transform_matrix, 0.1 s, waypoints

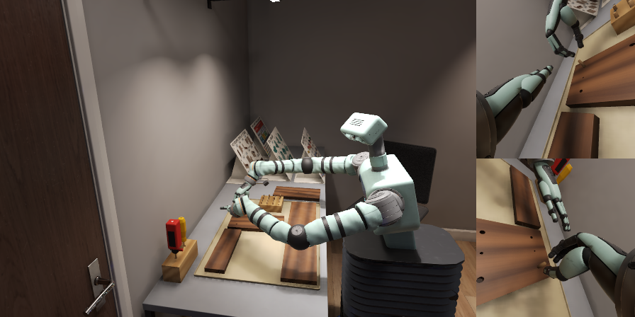R 690 -121 80, 6 5 -100, 73 67 8, 16, tips 13 25 104, 20 54 105, 5 54 105. L 710 15 59, 19 -21 -96, -64 71 -28, 25, tips 47 -87 63, 22 -120 81, 3 -129 86. Base. Camera 348 1390 821, 21 -93 -31, -98 -21 -4
right matrix: -0.676 0.734 0.064 0.690 0.737 0.674 0.053 -0.121 -0.005 0.083 -0.997 0.080; gripper: 0.016; thumb: 0.013 0.025 0.104; index: 0.020 0.054 0.105; middle: 0.005 0.054 0.105
left matrix: -0.743 -0.641 0.190 0.710 -0.669 0.715 -0.205 0.015 -0.004 -0.280 -0.960 0.059; gripper: 0.025; thumb: 0.047 -0.087 0.063; index: 0.022 -0.120 0.081; middle: 0.003 -0.129 0.086
base: 0.000 0.000 0.000

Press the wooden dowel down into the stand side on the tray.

right matrix: -0.627 0.778 0.050 0.660 0.779 0.625 0.043 -0.143 0.002 0.066 -0.998 0.101; thumb: 0.013 0.025 0.105; index: 0.020 0.053 0.105
left matrix: -0.748 -0.637 0.186 0.709 -0.664 0.718 -0.209 0.015 -0.001 -0.280 -0.960 0.059
